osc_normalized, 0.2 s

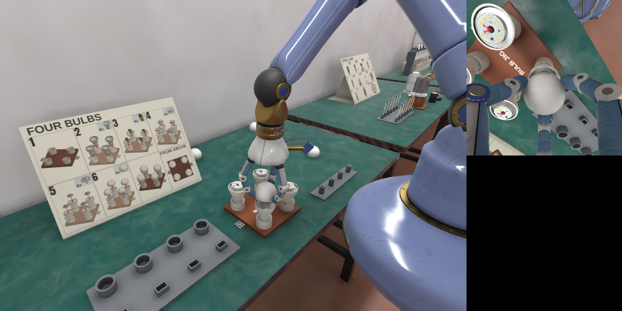R 387 -98 120, 1 0 -100, 25 97 0, 48, tips 0 -32 145, 28 16 146, -28 16 146. Base. Camera 348 415 491, 20 -86 -47, -98 -22 -2

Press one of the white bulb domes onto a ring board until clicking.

[-0.001, -0.002, 0.000, 0.000, 0.000, 0.000, 0.53, 0.000, 0.000, 0.000, 0.000, 0.000, 0.000, 0.000, 0.000, 0.000, 0.000, 0.000, 0.000]
